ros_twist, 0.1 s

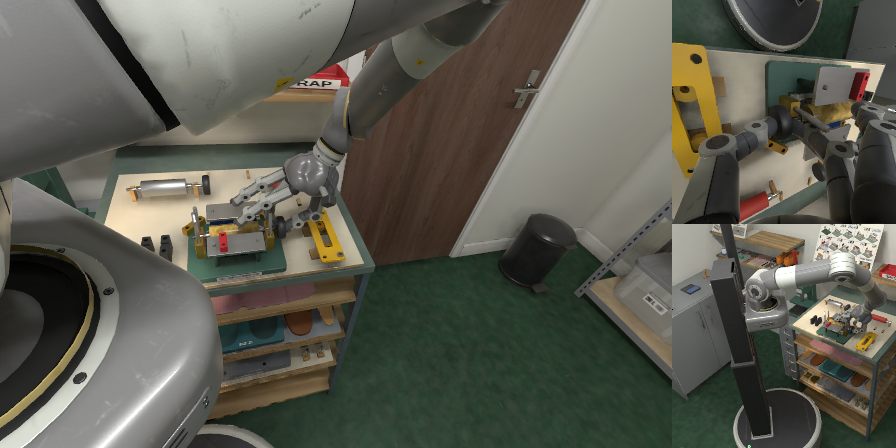R 523 102 886, -32 33 -89, -62 64 46, 12, tips 0 -21 175, 30 96 176, 0 14 177, -30 100 175. Base. Camera 65 -191 1374, 70 26 -66, 45 -88 13

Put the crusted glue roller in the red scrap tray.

twist: {linear: {x: 0.000, y: 0.000, z: 0.000}, angular: {x: 0.00, y: 0.00, z: 0.00}}
gripper: {position: 0.000}
thumb: {thumb_x: 0.000, thumb_y: 0.000, thumb_z: 0.000}
index: {index_x: 0.000, index_y: 0.000, index_z: 0.000}
middle: {middle_x: 0.000, middle_y: 0.000, middle_z: 0.000}
ring: {ring_x: 0.000, ring_y: 0.000, ring_z: 0.000}
cmd_vel: {linear: {x: 0.000, y: 0.000}, angular: {z: 0.00}}
